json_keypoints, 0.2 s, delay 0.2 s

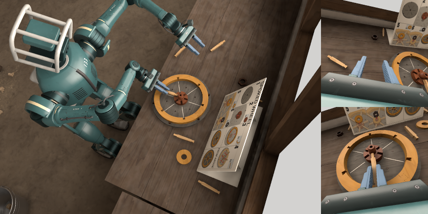R 464 162 854, 81 -1 -58, -1 -100 0, 12. L 555 404 938, 81 -13 -58, -16 -99 0, 46. Base. Camera 856 -411 2081, -28 35 -90, 91 41 -12
{"right": {"points": [366.8, 162.2, 923.5, 464.5, 177.3, 853.7, 464.3, 145.7, 853.7]}, "left": {"points": [458.4, 419.8, 1007.2, 549.7, 371.9, 937.7, 560.3, 436.6, 937.9]}, "base": [0.0, 0.0, 0.000]}

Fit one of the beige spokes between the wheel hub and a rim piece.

{"right": {"points": [366.3, 163.2, 920.9, 463.9, 172.5, 851.0, 463.8, 152.5, 851.1]}}
